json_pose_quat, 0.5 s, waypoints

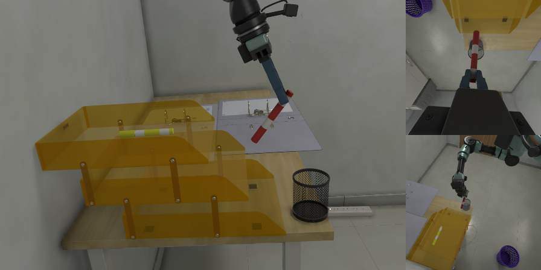R 413 -3 290, -31 -22 -93, 62 -79 -2, 14. Camera -29 594 506, 71 -60 -37, -67 -74 -9
{"arm": {"position": [0.413, -0.003, 0.290], "rotation": [0.056, 0.927, 0.321, -0.185], "gripper": 0.014}}

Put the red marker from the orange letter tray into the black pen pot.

{"arm": {"position": [0.352, -0.062, 0.235], "rotation": [0.108, 0.891, 0.289, -0.333], "gripper": 0.000}}
